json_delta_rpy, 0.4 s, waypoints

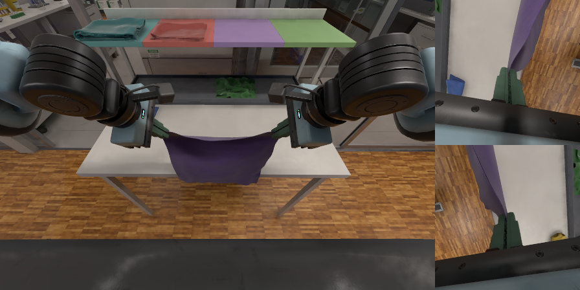R 432 -149 1064, 41 20 -89, 91 0 41, 2. L 433 135 1063, 40 -21 -89, -91 1 -41, 2. Base. Head 0 52. Camera 169 0 1347, 62 0 -78, 0 -100 0

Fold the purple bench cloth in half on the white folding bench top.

{"right": {"position": {"x": 40.0, "y": 0.0, "z": -20.0}, "rotation": {"roll": 0.1, "pitch": 0.4, "yaw": 0.0}, "grip": 0.00}, "left": {"position": {"x": 40.0, "y": 0.0, "z": -20.0}, "rotation": {"roll": -0.1, "pitch": -0.6, "yaw": 0.0}, "grip": 0.00}, "base": {"forward": 0.8, "left": -0.1, "turn_left": 0.0}, "head": {"pan": 0.0, "tilt": -0.1}}
